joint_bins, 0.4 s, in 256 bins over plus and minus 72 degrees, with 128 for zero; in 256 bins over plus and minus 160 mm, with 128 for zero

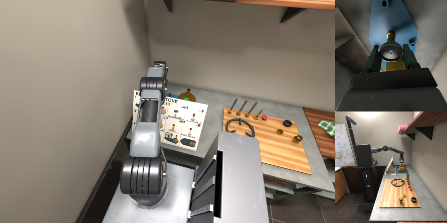R joints 77 73 44 0 64 -75, 197 -611 130, 0 0 -100, -4 -100 0, 54. Torso joints 594. Base. Head -75 52. Camera -41 94 835, 16 -59 -79, -97 -26 0

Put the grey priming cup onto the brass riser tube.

128 130 127 128 128 128 141 128 128 128 128 128 128
